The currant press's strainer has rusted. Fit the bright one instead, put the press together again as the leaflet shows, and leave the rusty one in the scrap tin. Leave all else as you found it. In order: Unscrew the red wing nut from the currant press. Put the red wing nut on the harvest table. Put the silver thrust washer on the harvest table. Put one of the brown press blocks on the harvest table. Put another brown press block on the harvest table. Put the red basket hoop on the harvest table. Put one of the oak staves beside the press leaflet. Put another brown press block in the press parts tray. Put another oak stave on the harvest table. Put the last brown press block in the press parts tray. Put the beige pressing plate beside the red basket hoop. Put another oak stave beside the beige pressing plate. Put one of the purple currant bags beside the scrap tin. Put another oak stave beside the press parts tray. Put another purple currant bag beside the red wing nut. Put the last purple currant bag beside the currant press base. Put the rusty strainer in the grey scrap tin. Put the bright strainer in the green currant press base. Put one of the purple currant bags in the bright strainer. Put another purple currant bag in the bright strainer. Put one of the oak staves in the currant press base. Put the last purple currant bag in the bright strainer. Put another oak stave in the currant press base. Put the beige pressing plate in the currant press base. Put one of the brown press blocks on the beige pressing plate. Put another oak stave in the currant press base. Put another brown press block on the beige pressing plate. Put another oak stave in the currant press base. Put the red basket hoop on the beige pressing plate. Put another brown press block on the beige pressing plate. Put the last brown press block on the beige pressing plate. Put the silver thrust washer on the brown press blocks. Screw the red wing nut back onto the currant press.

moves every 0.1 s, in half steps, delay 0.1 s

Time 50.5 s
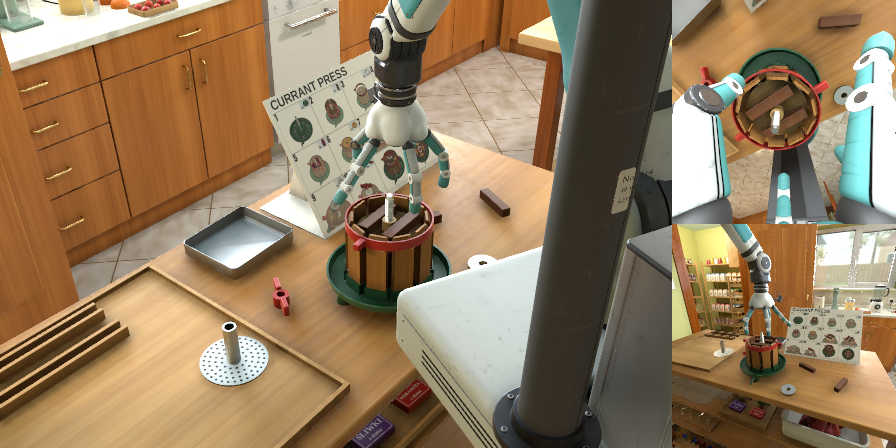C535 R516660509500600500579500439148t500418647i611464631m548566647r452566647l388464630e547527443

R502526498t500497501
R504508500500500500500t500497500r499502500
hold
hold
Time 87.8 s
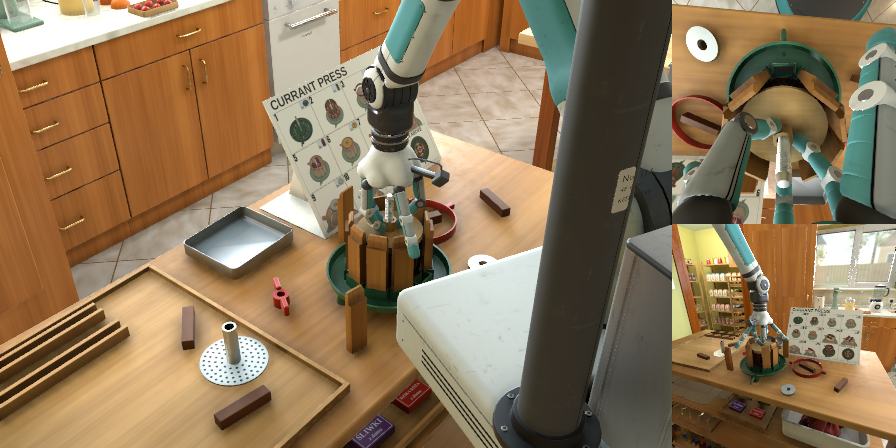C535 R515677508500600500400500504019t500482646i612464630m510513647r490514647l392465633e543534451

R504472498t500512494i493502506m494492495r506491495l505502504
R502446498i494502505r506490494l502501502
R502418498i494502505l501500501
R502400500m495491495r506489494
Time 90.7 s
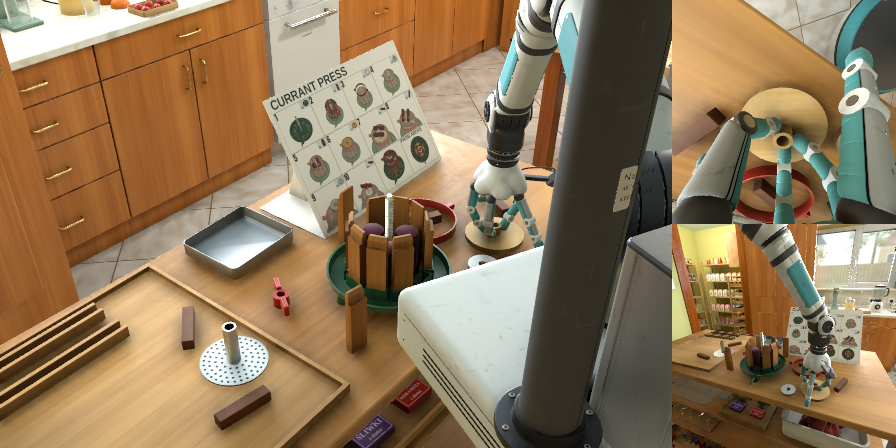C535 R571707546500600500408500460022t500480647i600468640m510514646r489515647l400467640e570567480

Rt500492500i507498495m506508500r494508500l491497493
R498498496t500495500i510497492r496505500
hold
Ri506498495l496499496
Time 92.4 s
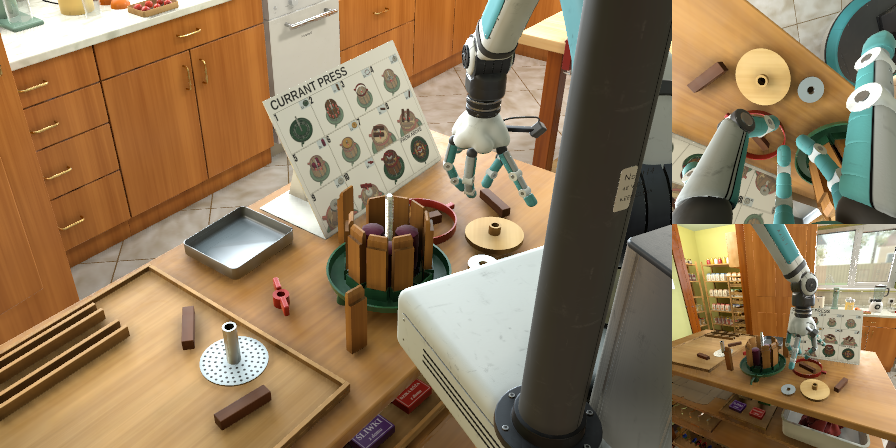C535 R553673534500600501412500453030t500478647i611464631m514519646r487519647l389464631e560537460

R408464435498490500500t500503499m499498499r502497499l499500499
R414476441498490502500t500507497i499500501m497495498r504495497l501500501
R435486454498490502500t500499501i501500499m500499501r500501501l497499497
R457494469r499502501
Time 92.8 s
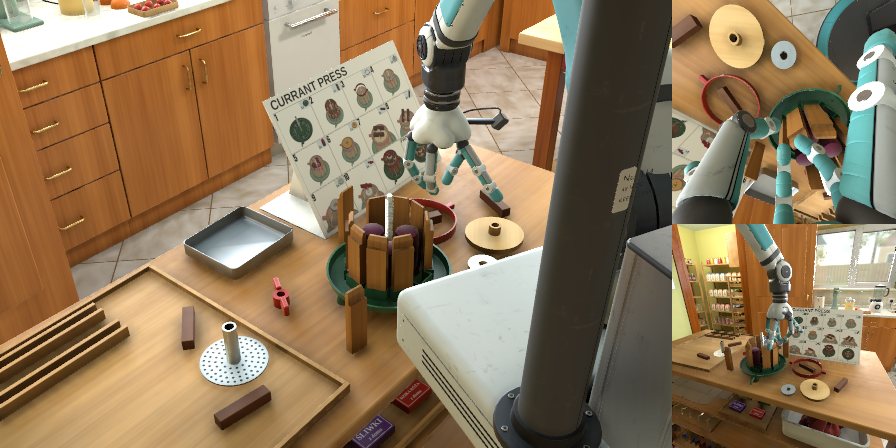C535 R535666521500600500415500447022t500482645i612464630m512516645r489515645l390464632e554531452

R477498483500498500500r498503502l497499497
Ri503499497l497499497
hold
hold
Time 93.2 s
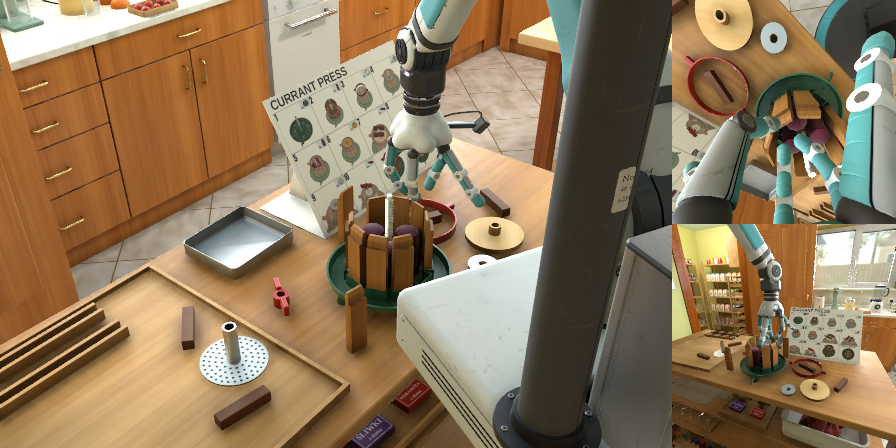C535 R529665517501600500417501445026t500479647i611464631m513517647r488517647l389464631e552530449

hold
hold
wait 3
R504518500
R504538500t500503500i501500499m498498500r501498500l499500498
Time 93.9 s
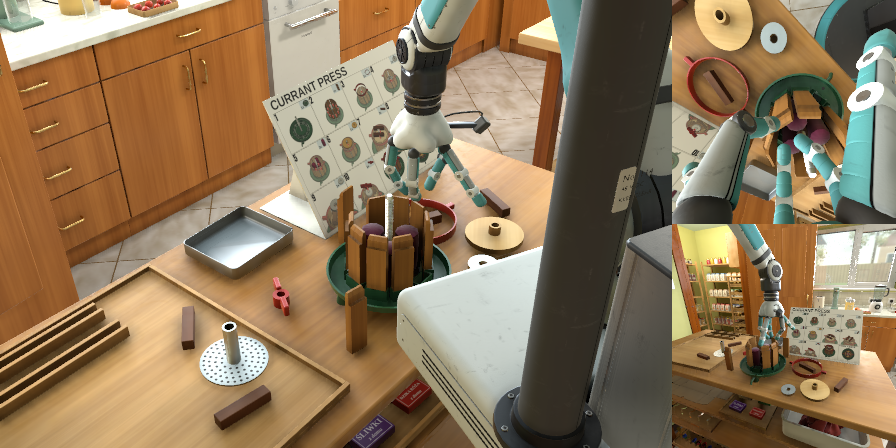C535 R529666517500600500417500445026t500479647i612464630m513517647r488517647l389464631e551531450

R502544500t500506500m496496500r503496500
R502536500t500506500m496496500r503495500
R502520500t500506500m496495500r503495500l497499497
R502508498t500506500i502499498m497495500r503495500
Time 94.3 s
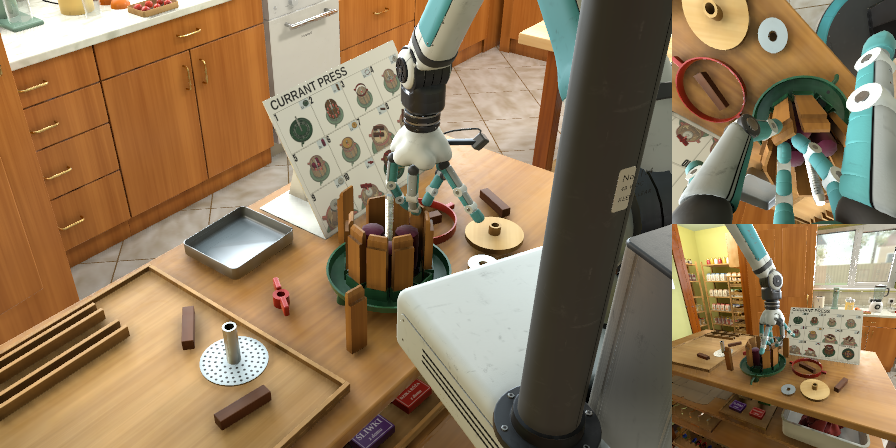C535 R529674518500600500417500445018t500484647i611464631m510514647r490514647l391465633e550534454

Rt500506499m497495499r504495499
R502500498t500506499m496495499r504495499
Rt500504498m498497498r502497498
Rt500509494i499500501m495493495r505493495l499499499
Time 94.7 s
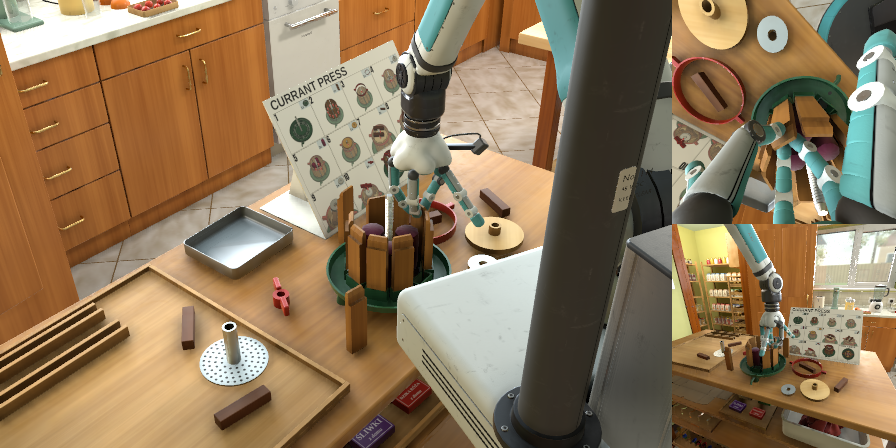C535 R529676517500600500417500445007t500489647i612464630m507510647r493510647l390465632e550535455

Rt500515490i495501504m492488491r508489491l502500502
Rt500517489i493502506m491487491r509488491l505502504
R502496498i494502505l507502505
R502478498t500516490i494502505l506502505
R504460500i494502505l506502504
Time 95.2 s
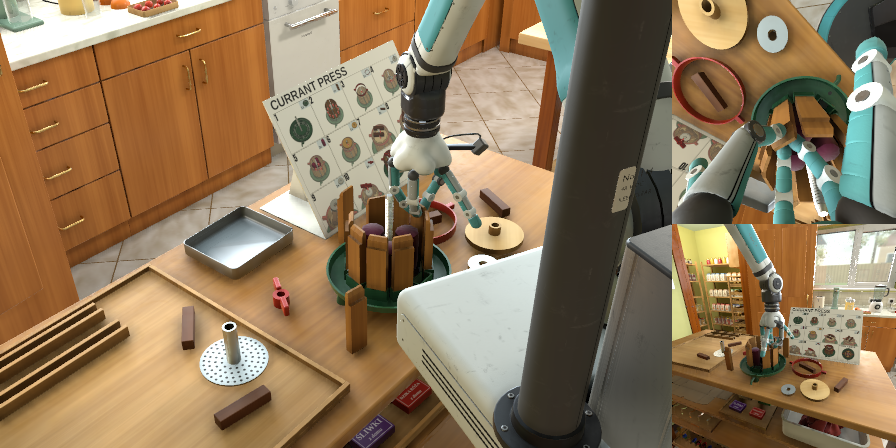C535 R529675517500600500417500445005t500490646i605466636m506509647r494509646l396466637e550534454

R510452504i494502504l506502504
R520456511i497501502
R545476529i498501501r508488492l505502503
R569500546i497501502m492488491
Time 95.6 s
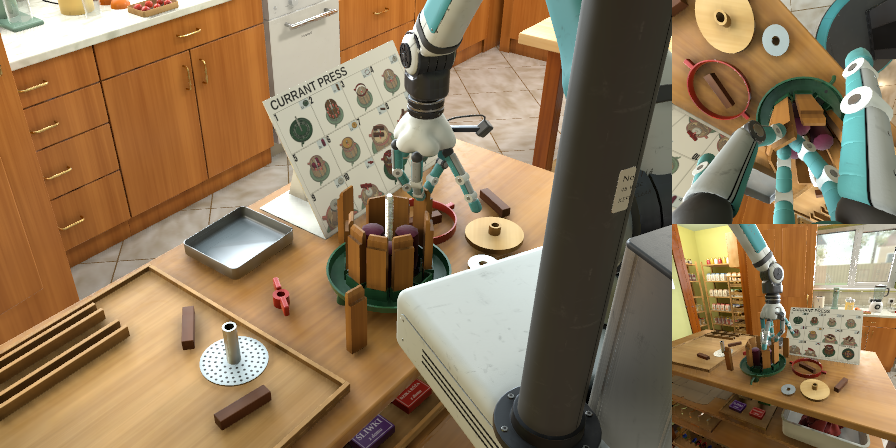C535 R531667519500600500416500445005t500490646i599468640m506509647r494509646l402468641e552531451

R582522558498504500500
R582538560500508500500i496501502l503501502
R565554544
R541562527502504500500
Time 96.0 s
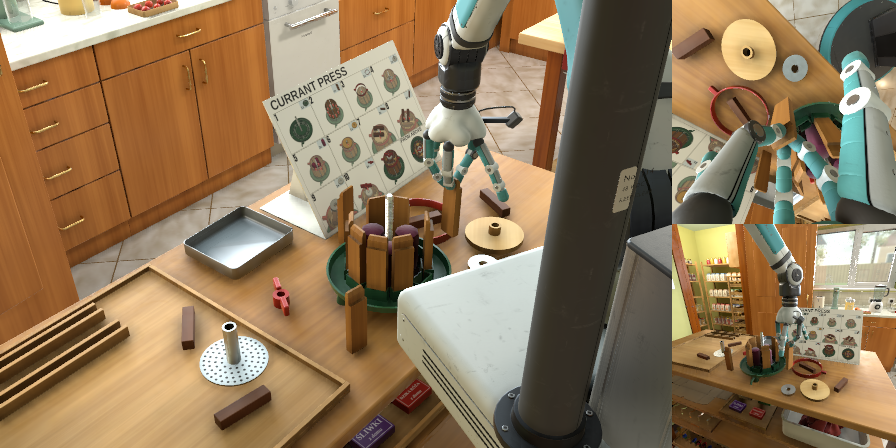C535 R549672532500600499415500448005t500490646i595469643m506509646r494509646l406470644e560539462

R518556511i497501501
R506544502t500512493i498501501m494491494r506491494l500500499
R502526498t500504498i500500501m498497498r502497498l499500500
R500510496t500499500i502499499m500501500r500501500l499500500
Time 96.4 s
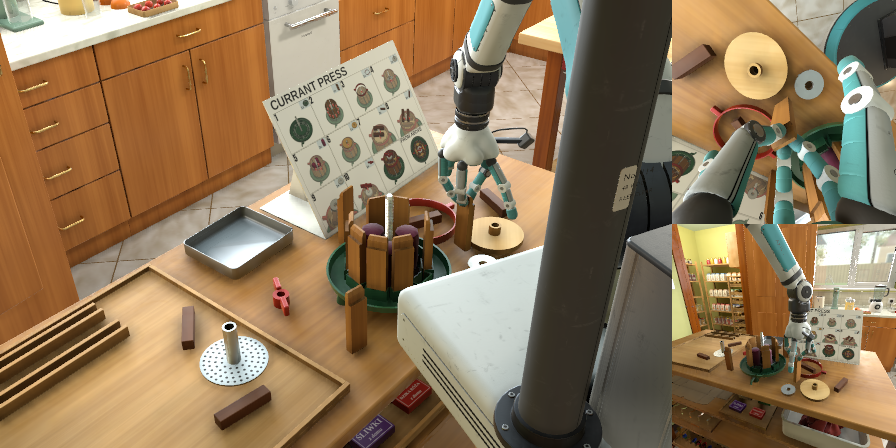C535 R553683535500600500414500449005t500490646i592470644m506509647r494509646l408470644e561545467

R500502496
Rm501500500r499500500
Rt500499499m501500499r499500499
Rt500497499m502502499r498502499
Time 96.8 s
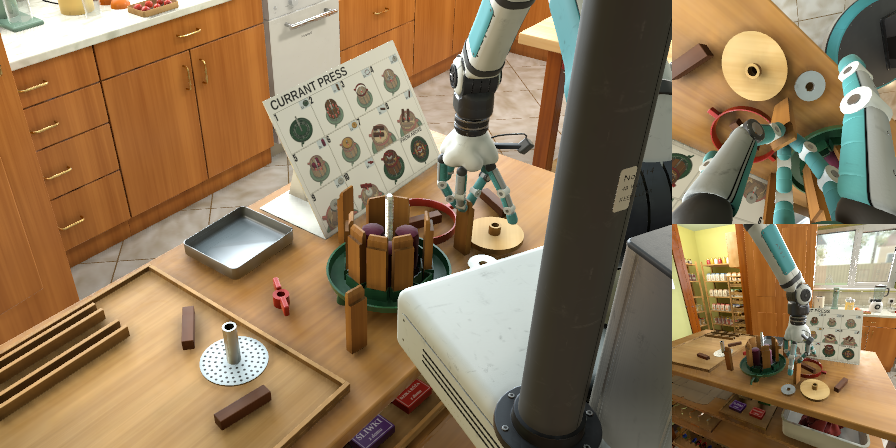C535 R553685535500600500414500449009t500489647i594469643m507511647r493511647l407470644e561546467

Rt500492500i506498496m504505499r496506499l494498496
R502492498t500488500i512496492m506508500r494508500l489496492
R502472498t500490501i513496491m506508501r495508501
R502448498i511497492m504505501r497505501l488496490
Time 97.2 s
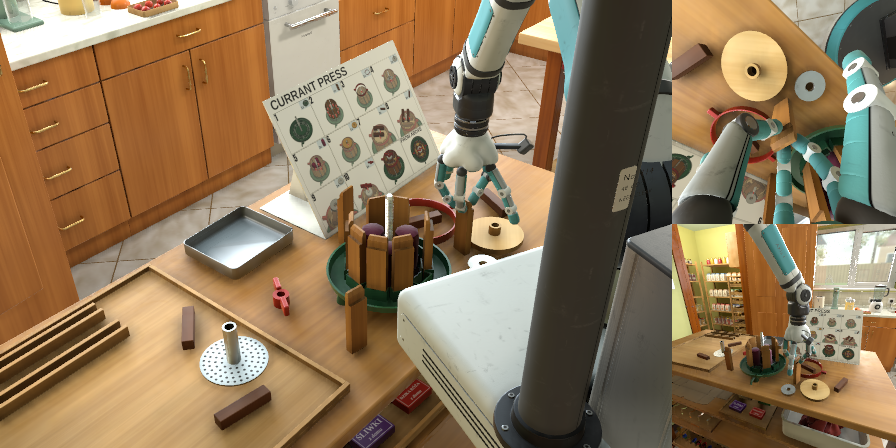C535 R553684535500600500414500449025t500479646i602466638m512516646r488516646l400468640e561544466

R498426496500500502500i508498494l490497492
R488416486496500506500l492497493
R465420469492504512500i502499498
R443432454489506520500t500498500i502499498m501502500r499501500
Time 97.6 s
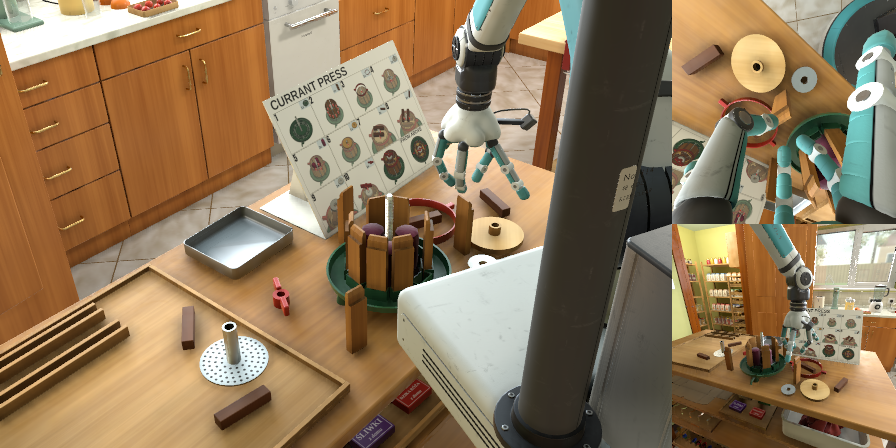C535 R552670533498600499414498449033t500475647i611464631m514520647r486520647l389464631e562537460

R428444440485508526500t500495500m503504500r496504500
R422456436483508529500t500492500m505507500r495507500
R422470436485508528500
R430488442487508526500
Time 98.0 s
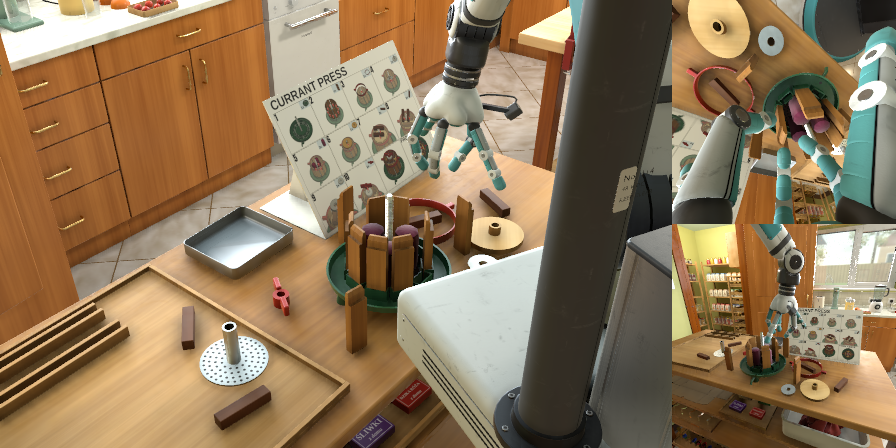C535 R536657521481598490413478455042t500470647i613463629m517523647r483523647l388463629e561529451

R453516459491506518500
R475540477494504512500
R490550490
R500542496
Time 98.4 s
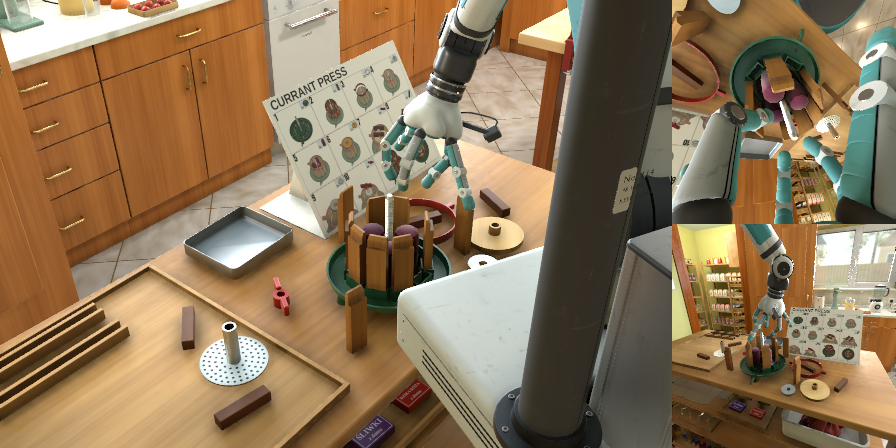C535 R525660512467593485415464461050t500467647i613463629m519527647r481527647l388463629e559529451

R502522496
hold
R502498498
hold
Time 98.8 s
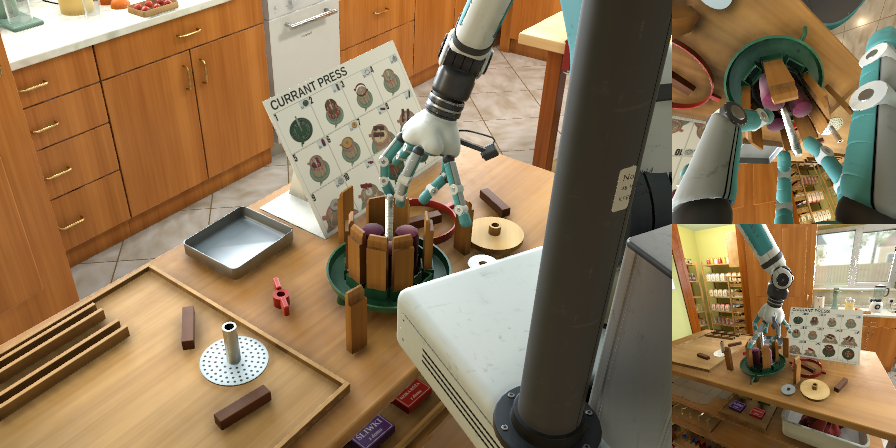C535 R524666512466593485416463462050t500467647i613463629m520527647r481527647l388463629e558532454

R502504500
R502520500
R502538500
R502550500
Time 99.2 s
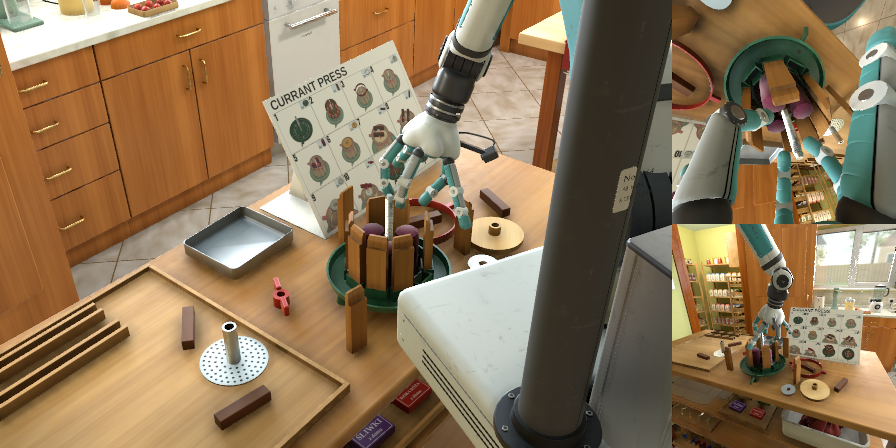C535 R524668512466593485416463462050t500467647i613463629m520527647r481527647l388463629e558533455

R502556498
R502558498500500500500
R502556498t500503500m498498500r501497500
R502548498t500506500m497495500r503495500
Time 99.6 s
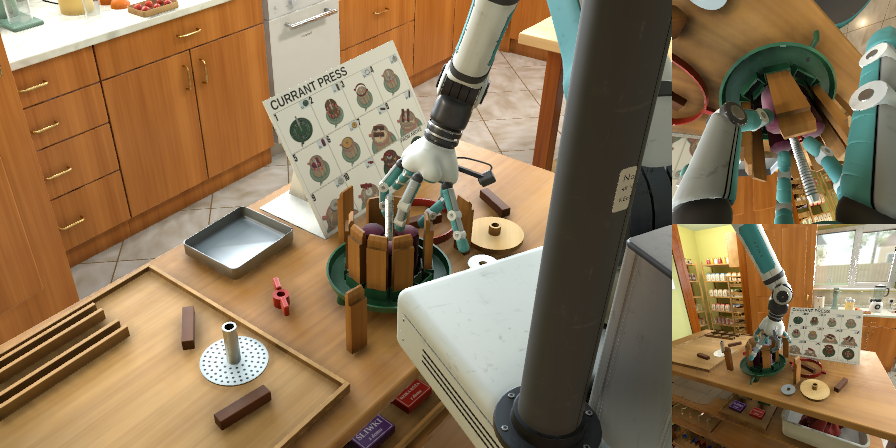C535 R524680512466593484416462462050t500467647i613463629m520527647r481527647l388463629e557540462

R502534498t500506500
R502516498t500506500m497495500r503496500
R502504498t500502499m499498499r501499499
Rt500505497i499501501m496494497r504495497l502501502
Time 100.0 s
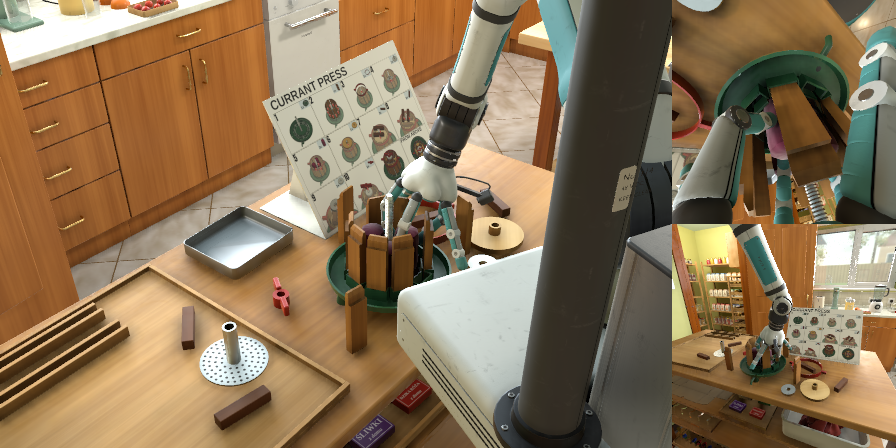C535 R524688512466593484416463462041t500473647i613463629m518524648r483524647l388463629e556545466

Rt500510495i496502504m493491495r507491495l505502504
Rt500513494i493502506m491489494r508489494l506502505
Rt500512495i494502505l506502505
R500494496i494502505l506502505
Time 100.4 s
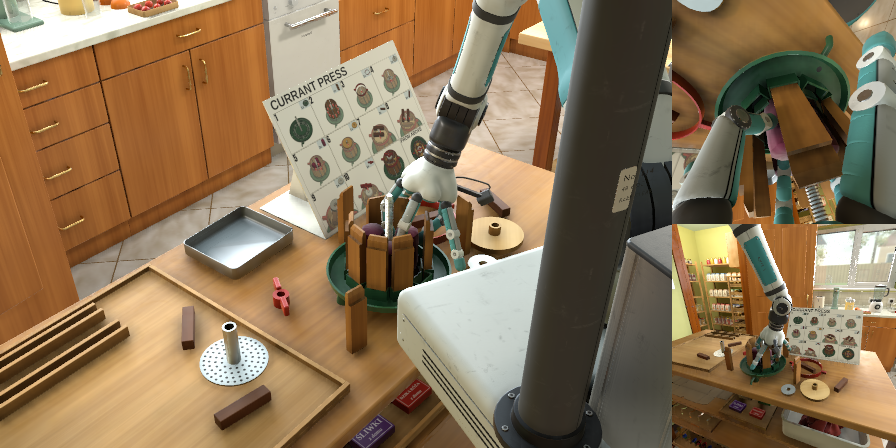C535 R524688512466593485416463462039t500474646i608465634m517523647r483523646l392465633e556545466

R500476496i494502505m492490495l506502504
R502450498i494502505l506502504
R504420500m493491495r508492496l506502504
R502402500t500513494l507502504
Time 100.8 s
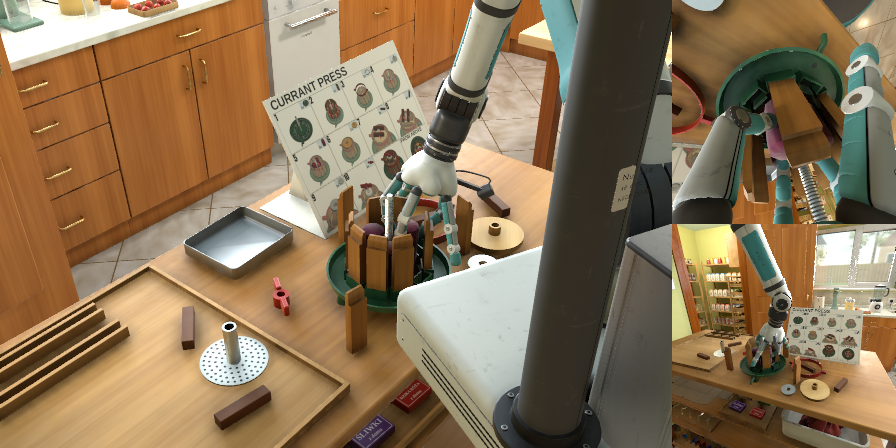C535 R524681512466593485416463462039t500473646i601467639m516522646r483522646l400467638e557539461

R502392498l507502504
R502390498l506502503
R502390498l505502503
R500396498
